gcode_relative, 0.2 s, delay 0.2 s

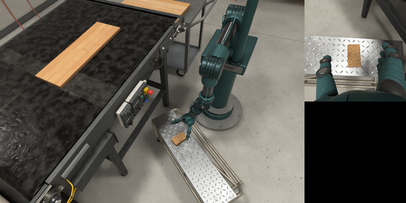R 125 566 412, 31 49 -81, 87 -48 4, 126, tips 0 -76 144, 35 74 146, 12 74 147, -12 74 147, -35 74 147. Camera -155 1236 1715, 36 -49 -79, -87 -48 -10

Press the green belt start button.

G91 G1 X11.2 Y17.1 Z42.4 A0.6 B-0.1 C-5.4 S126.1
